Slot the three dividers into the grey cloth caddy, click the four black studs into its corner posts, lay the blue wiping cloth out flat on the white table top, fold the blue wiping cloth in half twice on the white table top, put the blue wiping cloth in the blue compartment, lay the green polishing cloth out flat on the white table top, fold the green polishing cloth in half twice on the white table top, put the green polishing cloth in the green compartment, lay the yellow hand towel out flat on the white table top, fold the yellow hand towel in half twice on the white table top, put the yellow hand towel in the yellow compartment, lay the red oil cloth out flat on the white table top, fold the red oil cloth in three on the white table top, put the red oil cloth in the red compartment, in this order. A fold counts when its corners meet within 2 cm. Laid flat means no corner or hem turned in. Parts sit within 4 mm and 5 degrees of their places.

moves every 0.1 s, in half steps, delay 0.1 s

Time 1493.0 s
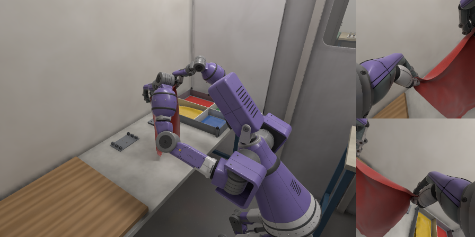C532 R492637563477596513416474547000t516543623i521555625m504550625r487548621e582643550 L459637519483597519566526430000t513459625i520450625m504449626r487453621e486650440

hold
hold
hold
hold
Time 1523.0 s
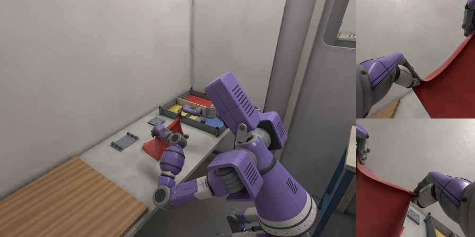C532 R496691559437573525432432527000t516543623i521555625m504550625r487548621e616686558 L464693515454573550550568446000t513459625i520451625m504450626r487453621e482707411

R498502500
hold
hold
hold
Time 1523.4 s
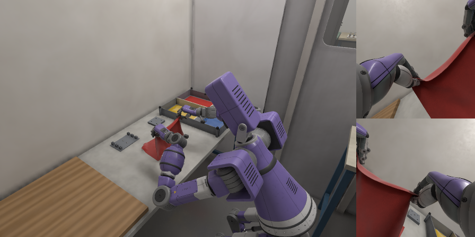C532 R496691559437573525432432527000t516543623i521555625m504550625r487548621e616686558 L464693515454573550550568446000t513459625i520451625m504450626r487453621e482707411

hold
hold
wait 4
R506508499500500498500 L506506499498500498500
R513516495497502495500 L513514495495500497500
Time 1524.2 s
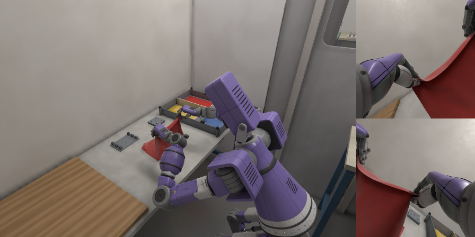C532 R496691559437573525432432527000t516543623i521555625m504550625r487548621e616686558 L464693515454573549550568446000t513459625i520451625m504450626r487453621e482707411

R521526491496502491500 L521522491494500493500
R526532488496502491500 L526526488492500492500
R526534488496502491500 L528530488492500492500
R524532488495502489500 L528530486492500492500e503506495
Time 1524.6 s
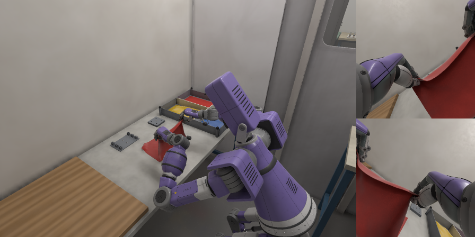C532 R501698557442578524428437530000t516543623i521555625m504550625r487548621e619686558 L469698513457578546553562443000t513459625i520450625m504449626r487453621e482709411

R522532487495502489500e512490499 L526532486492500492500
R522534487495502489500 L524532488490500492500
R522534489495500489500 L524532488490500492500
R522534489495500489500 L524532488492500493500
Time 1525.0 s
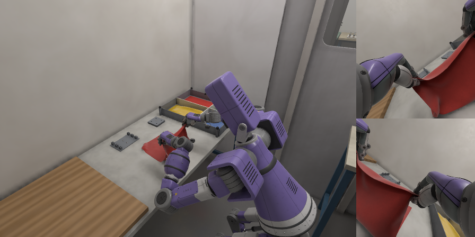C532 R506705554449583522424444533000t516543623i521555625m504550625r487548621e622685558 L474705510462583540557555439000t513459625i520450625m504449626r487453621e484710410

R522534489495502489500 L524532488492500493500
R522534489496502491500 L520532489492500492500
R522534487496500491500 L520532489492500492500
R520532487496500491500 L520532489492500493500
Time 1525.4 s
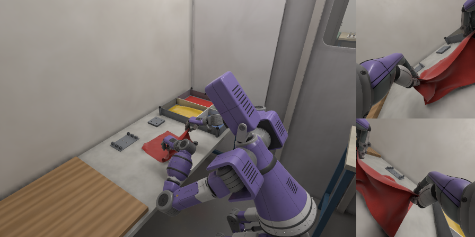C532 R512713552455587520420451535000t516543623i521555625m504550625r487548621e625685557 L479713507467587536560548436000t513459625i520450625m504449626r487453621e485713409

R514526491496502493500 L515526493493500495500
R509518496497502495500 L509518496495500497500e498500500
R505510497 L505510497497500497500
R502502500500500498500
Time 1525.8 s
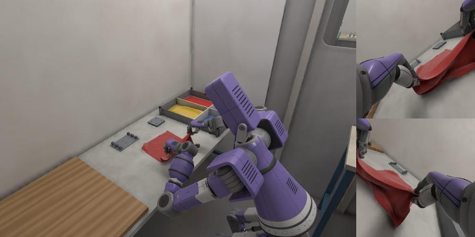C532 R515718550460590518418456537000t516543623i521555625m504550625r487548621e626685557 L483718506470590532561544434000t513459625i520450625m504449626r487453621e487715409

hold
hold
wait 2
B498500500
B488500500
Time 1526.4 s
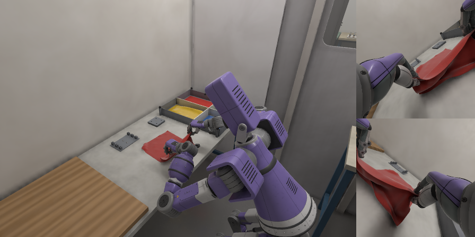C532 R515718550461590518418457537000t516543623i521555625m504550625r487548621e626685557 L483718505471590532562543434000t513459625i520450625m504449626r487453621e486715409

B473500500
B462500500
B461499499
B472499499
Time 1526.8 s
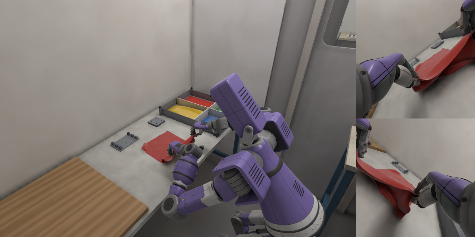C532 R523718544461590517418457537000t516543623i521555625m504550625r487548621e634685551 L490718500471590532562543434000t513459625i520450625m504449626r487453621e494715403

B488500500
hold
hold
hold
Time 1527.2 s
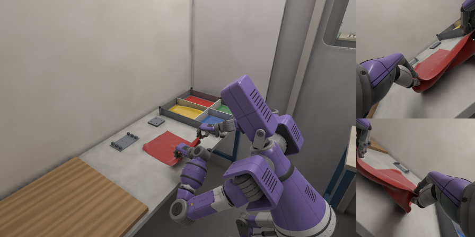C532 R529718540460590518418457537000t516543623i521555625m504550625r487548621e641685546 L497718495471590532562543434000t513459625i520450625m504449626r487453621e501715398

hold
L500500500
hold
hold
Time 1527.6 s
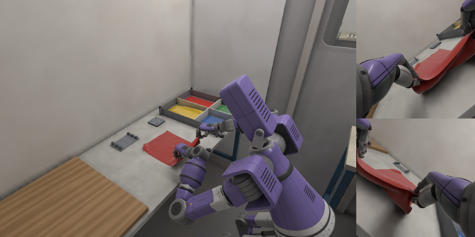C532 R529718540461590518418457537000t516543623i521555625m504550625r487548621e640685547 L497718496471590532562543434000t513459625i520450625m504449626r487453621e500715399

hold
R503502497 L503502497
R505506497500500498500 L507506494498500498500
R507510494499500496500 L510510492
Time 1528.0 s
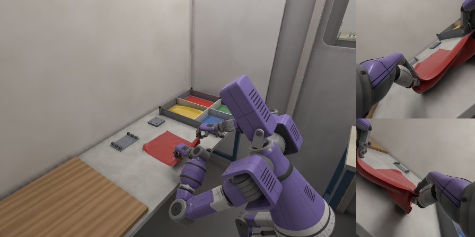C532 R529718540461590518418457537000t516543623i521555625m504550625r487548621e640685546 L497718495471590532562543434000t513459625i520450625m504449626r487453621e500715399

R508514492497500497500 L510512492497500497500
R510512492497502497500 L512512489497500497500
R510510492499502496500 L514512489497500497500
R508510492499500496500 L514512489496500499500
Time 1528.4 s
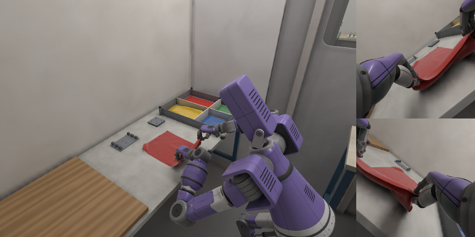C532 R531721538463592517417460538000t516543623i521555625m504550625r487548621e641685546 L500721493473592530563540433000t513459625i520450625m504449626r487453621e501716397

R509510494499500496500 L514512489496500499500
R509510494497500497500 L514512491497500497500
R508510492497500497500 L514512491497500497500
R508510492499502496500 L513512493495500497500
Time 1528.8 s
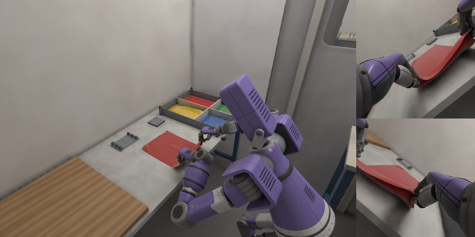C532 R533723537466593515416462539000t516543623i521555625m504550625r487548621e642686546 L503723491475593528563538432000t513459625i520450625m504449626r487453621e502717396

R511510493499502496500 L513512493
R509512494497500497500 L513512493497500497500
R508512492497500495500 L512510491497500497500
R508512492 L512510491495500497500
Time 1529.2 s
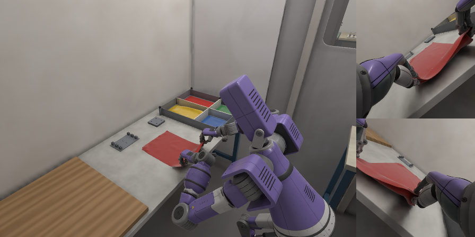C532 R536726535469594514415466540000t516543623i521555625m504550625r487548621e643686546 L506726489477594525564534431000t513459625i520450625m504449626r487453621e503719396

R507512494499500496500 L512510491
R505510495 L513508493498500498500
R503506495500500498500 L509506494498500498500
hold
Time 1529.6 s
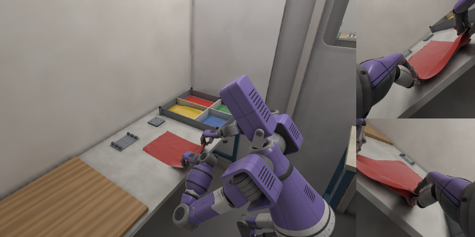C532 R537728534471595514414468540000t516543623i521555625m504550625r487548621e643686546 L508728487478595523565532431000t513459625i520450625m504449626r487453621e504720396

L502502500
hold
R502500500 L500500500
hold
R502500500 L502502498e496496499
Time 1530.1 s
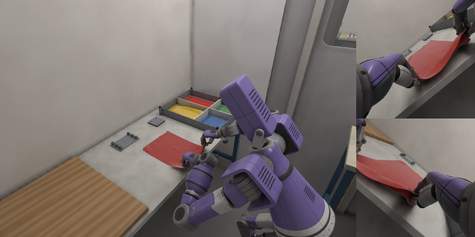C532 R537728533471595514414468540000t516543623i521555625m504550625r487548621e643686546 L509728487478595523565532430000t513459625i520450625m504449626r487453621e505720396

R504502499500500498500 L505504495
R505504497 L509504494500500498500
R507506494498500498500 L511506493
R509506494497500497500 L511506495
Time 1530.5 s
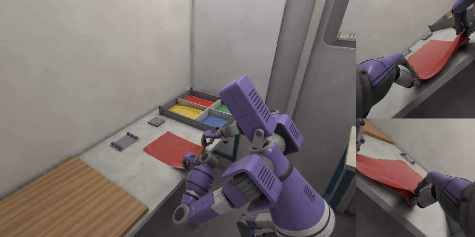C532 R538729533472595513414469540000t516543623i521555625m504550625r487548621e643686546 L510729486479595523565531430000t513459625i520450625m504449626r487453621e504720395

R509506494 L511506495498500500500
R507506496500500498500 L513506495498500498500
R508506498500500498500 L513508493
R508504498500500498500 L511506493
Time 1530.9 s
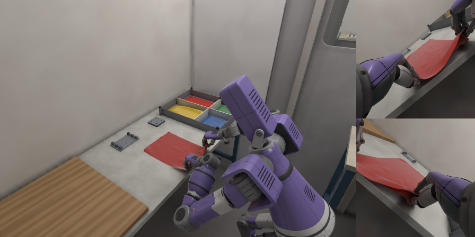C532 R540730532474596512413471541000t516543623i521555625m504550625r487548621e644686545 L513731485480595522565530430000t513459625i520450625m504449626r487453621e505721395

R505504497 L507504496
L504502499
hold
hold
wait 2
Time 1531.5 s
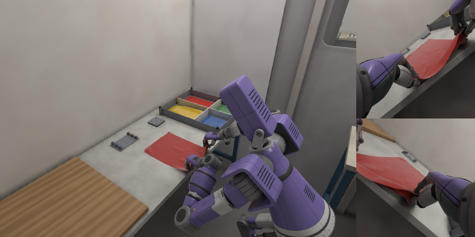C532 R541731531474596512413472541000t516543623i521555625m504550625r487548621e645686545 L514731484480595522565530430000t513459625i520450625m504449626r487453621e506722395

R502502500500502498500 L500502500
R506502499
R507506496498504498500 L500504498
R511508495498504498500 L500506498
R511510493499504496500 L502506498
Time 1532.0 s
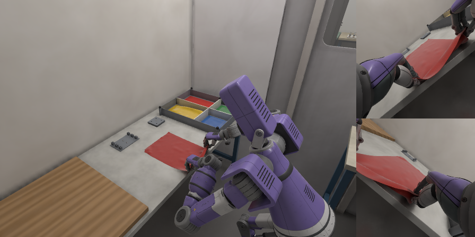C532 R542731531476596512414473543000t516543623i521555625m504550625r487548621e645686545 L514732484480595522565530430000t513459625i520450625m504449626r487453621e506722394

R511510493499504496500 L502508500
R511508493499504496500 L502508500
R511506495499504496500 L502506498
R511508495498504498500 L502504498
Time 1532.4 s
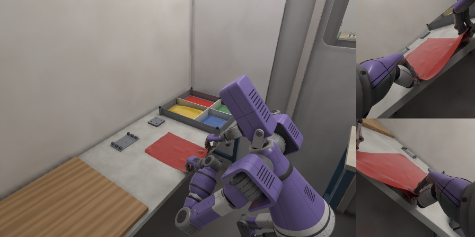C532 R545734530479597512414476545000t516544623i521555625m504550625r487548621e645686545 L515734484480595522565530430000t513459625i520450625m504449626r487453621e507723393

R511508495498504498500 L502506498
R509508494500504498500 L502506498
R505506495500502498500 L502504500
R502502498 L502502500
